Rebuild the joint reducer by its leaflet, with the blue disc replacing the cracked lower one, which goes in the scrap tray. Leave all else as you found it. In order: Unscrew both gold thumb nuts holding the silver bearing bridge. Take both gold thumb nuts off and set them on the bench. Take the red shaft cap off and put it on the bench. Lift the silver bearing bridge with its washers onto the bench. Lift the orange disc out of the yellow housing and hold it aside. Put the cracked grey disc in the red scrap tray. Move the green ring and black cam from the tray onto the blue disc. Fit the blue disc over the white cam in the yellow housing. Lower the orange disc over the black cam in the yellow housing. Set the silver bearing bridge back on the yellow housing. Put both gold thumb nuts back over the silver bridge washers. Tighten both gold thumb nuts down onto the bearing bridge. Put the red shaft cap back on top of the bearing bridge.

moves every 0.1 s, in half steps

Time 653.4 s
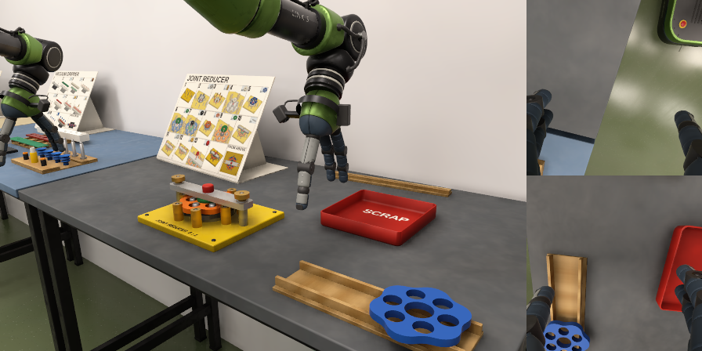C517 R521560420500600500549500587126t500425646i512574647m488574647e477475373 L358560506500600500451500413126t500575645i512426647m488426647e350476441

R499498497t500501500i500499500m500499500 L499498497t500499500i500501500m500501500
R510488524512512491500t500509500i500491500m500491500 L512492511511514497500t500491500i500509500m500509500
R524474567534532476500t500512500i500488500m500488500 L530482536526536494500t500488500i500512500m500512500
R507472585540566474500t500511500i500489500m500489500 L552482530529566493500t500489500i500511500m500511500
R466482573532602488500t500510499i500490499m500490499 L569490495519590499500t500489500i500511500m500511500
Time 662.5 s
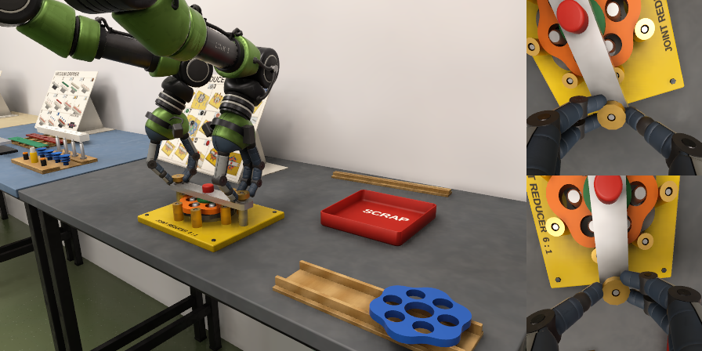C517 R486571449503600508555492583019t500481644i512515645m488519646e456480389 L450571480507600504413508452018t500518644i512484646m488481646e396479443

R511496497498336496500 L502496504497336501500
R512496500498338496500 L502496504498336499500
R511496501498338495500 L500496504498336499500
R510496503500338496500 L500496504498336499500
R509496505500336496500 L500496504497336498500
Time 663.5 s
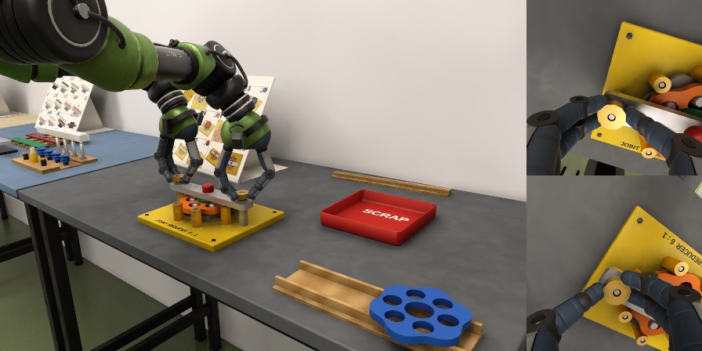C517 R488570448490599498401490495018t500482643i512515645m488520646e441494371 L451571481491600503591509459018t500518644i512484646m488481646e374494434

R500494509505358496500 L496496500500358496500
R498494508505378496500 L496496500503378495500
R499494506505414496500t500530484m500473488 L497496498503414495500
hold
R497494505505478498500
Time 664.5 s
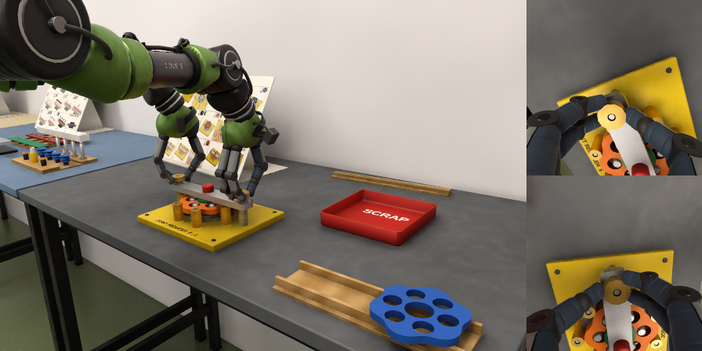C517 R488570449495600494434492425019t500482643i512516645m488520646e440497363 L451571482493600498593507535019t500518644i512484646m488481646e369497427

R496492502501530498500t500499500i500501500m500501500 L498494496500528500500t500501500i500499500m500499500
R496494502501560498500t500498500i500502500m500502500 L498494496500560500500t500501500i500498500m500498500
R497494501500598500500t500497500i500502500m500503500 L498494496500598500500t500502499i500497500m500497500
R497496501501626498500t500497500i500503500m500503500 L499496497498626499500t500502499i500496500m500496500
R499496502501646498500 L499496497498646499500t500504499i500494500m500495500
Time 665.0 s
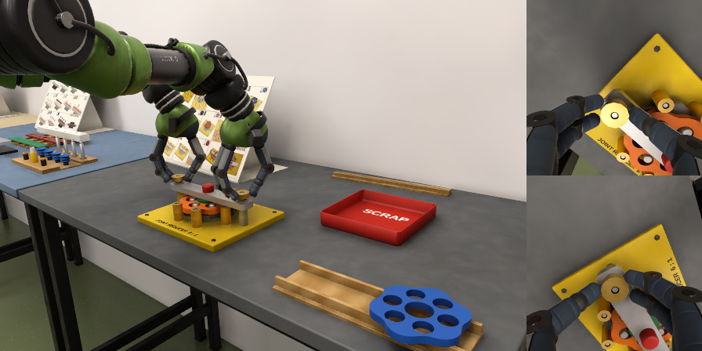C517 R487570449491600497405491469028t500477644i512520646m488524647e440496366 L450570481491600502598509483028t500524645i512480646m488477647e370496430

R500496500500656496500i500502500 L501498498497654498500t500504500i500494500
R503496499500660496500t500500499 L502496497498660496500t500504501m500498500
R502496497498662496500 L501496498497662498500
R502496497497662498500 L500496496497662498500t500500501
R500494496497662498500 L498496496497662501500t500499500
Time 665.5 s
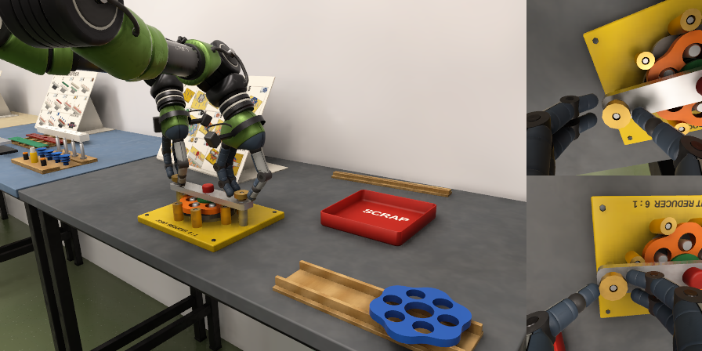C517 R487570449494600506429491569030t500476643i512521646m488525647e445489380 L451571482498600508531508405036t500527646i512475646m488474647e381489440

R498494495497662498500 L498496496497662501500
R498496495497662501500t500501500 L496496495497662501500
R498496496497662501500 L496496495497660501500
R498496496497662501500t500502500 L496496495499660502500
R495494497497662501500 L495494497499662502500
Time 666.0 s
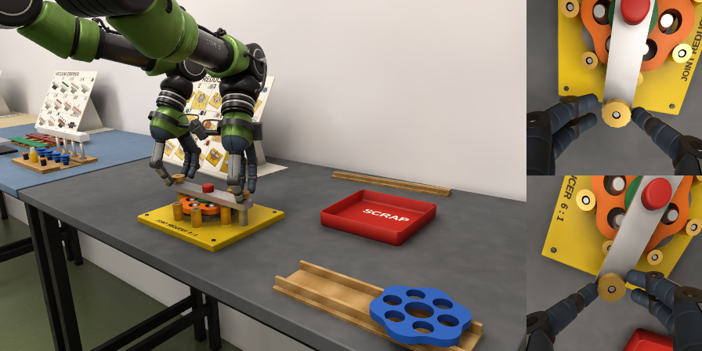C517 R487570449503600508530492595031t500475644i512521646m488525647e453481390 L451571482506600505430508429035t500527645i512474646m488474647e393480445

R497494498499662502500 L497494498501662503500
R495494497499662502500t500504500 L496496500501662503500
R497496498501662503500 L496498500501662503500
R496496500501662503500t500504499 L496498500503662502500
R497498501501662503500t500504499 L497498501503662502500
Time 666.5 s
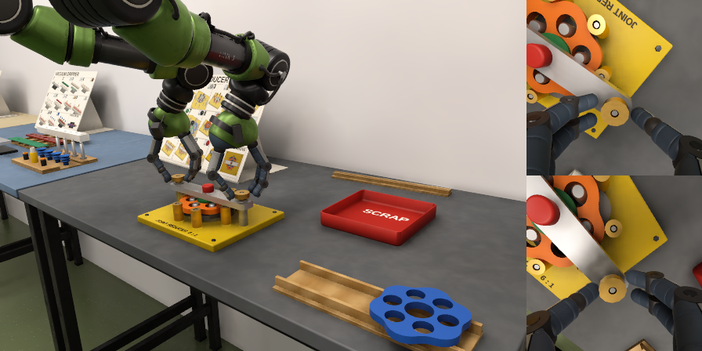C517 R487570449508600501598492516030t500476644i512521646m488525647e456484383 L451570482508600497405508531035t500527645i512474646m488474647e393483438

R497498501501662503500 L497498501503662502500
R499498502502662501500t500504499 L499496502502662501500
R500498500502662501500 L499496502503664499500
R500498500503662499500t500503499 L499498502504664498500
R499498497503660499500t500502499 L499498502504660498500
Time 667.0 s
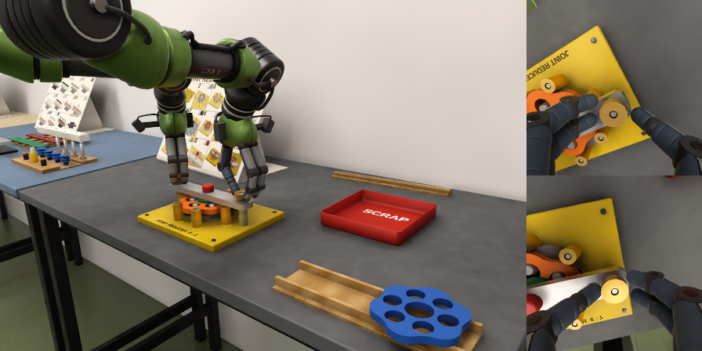C517 R487570449504600492559491420028t500478644i512521646m488525647e449493370 L450570481500600491485509599035t500527645i512474646m488474647e380492429

R498496499504656498500 L500498500504656498500
R500496500505642498500 L502496501503642495500
R501498503505622498500 L503496502503622495500
R501498503504584498500t500501499 L504496505503584495500
R499498502504548498500 L503496502503548495500
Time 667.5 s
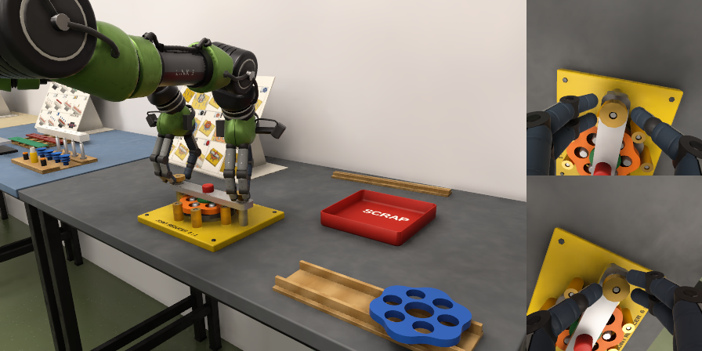C517 R487570449498600493479492403027t500479643i512521646m488525647e442497363 L451570482494600494564508577035t500527645i512474646m488474647e371497426

Rt500499500
Rt500499501
Rt500499501
hold
Rt500498502i500499501m500498500 L498500499500500500500t500498500i500502500m500503500
R498500496t500501502i500497501m500495500 L498500496t500495500i500504500m500505500
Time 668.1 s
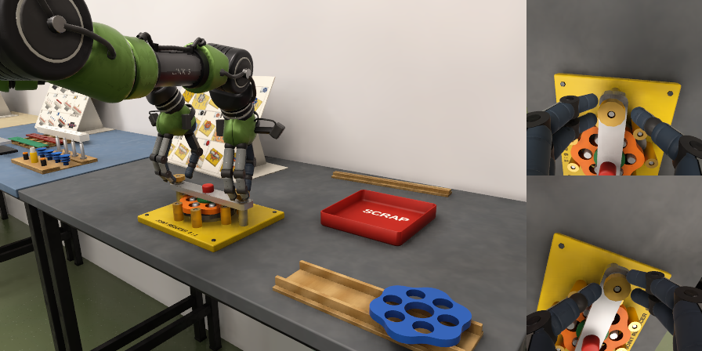C517 R488570450498600494473493404029t500478644i512521646m488525647e441497362 L451570482496600495568507573035t500526645i512475646m488475647e369497426

R498502495497500501500i500496500 L496502495m500505500
R497502494t500504501i500495500m500495500 Lt500495500i500504500m500505500
Rt500505500i500501500m500495500 Lt500495500i500504500m500505500
R498500496500500500500t500501500i500499500m500499500 Lt500498500i500504500m500505500
R499500497500498500500t500507497i500494498m500495498 L498498496499498502500t500501500i500504501m500501500
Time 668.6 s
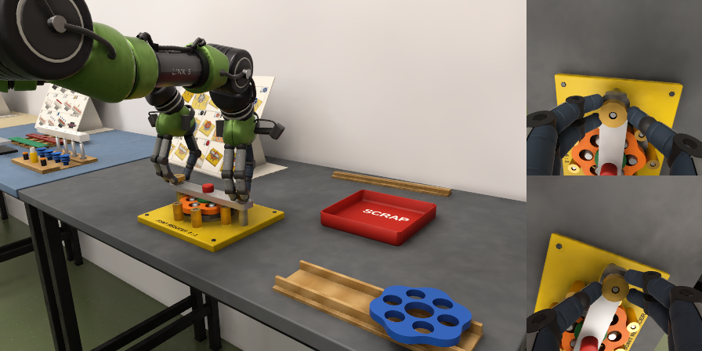C517 R487570449498600493473492404024t500479646i512519647m488520647e441497362 L451570482495600495568507573023t500521646i512480646m488481647e369497426

R498500496500476500500t500513494i500489496m500491496 L498498496499476502500i500504501
R497500498500446500500t500512495i500491497m500492497 L497498498500446500500i500505500
R498498496500410500500t500512496 L497500498500410500500t500496499i500502499m500504499
R498498496500380500500t500514495i500491497m500492497 L498498499500380500500t500489497i500505498m500508498
R498498496500358500500t500516494i500490496m500490497 L498498499502358501500t500483494i500508496m500512496
